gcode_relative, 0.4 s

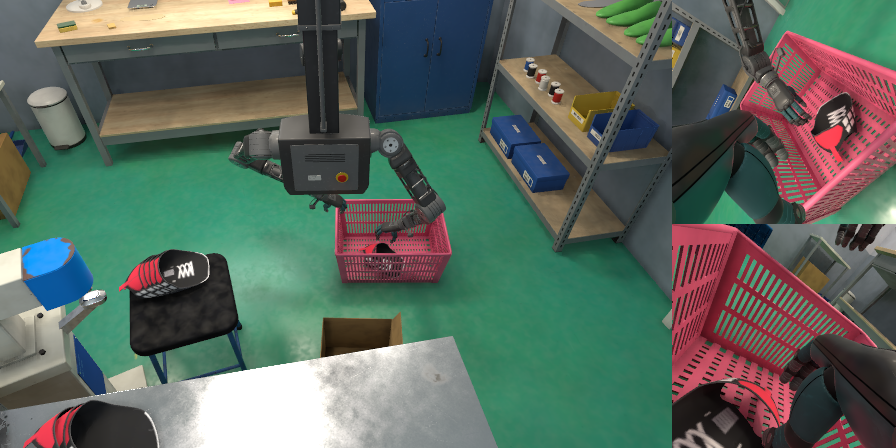R 189 -281 172, 9 16 -98, 23 96 18, 55, tips 15 12 124, 21 82 125, 4 82 125, -12 82 121. L 199 -21 374, 35 5 -94, 2 100 6, 54, tips 15 -12 124, 21 -81 125, 4 -81 125, -12 -83 122. Base. Camera -1478 -58 1937, 71 1 -70, 0 -100 -2

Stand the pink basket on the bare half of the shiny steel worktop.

T1 G91 G1 X-1.6 Y-53.1 Z75.2 A-6.2 B-2.1 C3.6 S55.4
T2 G91 G1 X-0.5 Y-5.2 Z-14.2 A0.0 B0.0 C0.0 S54.4
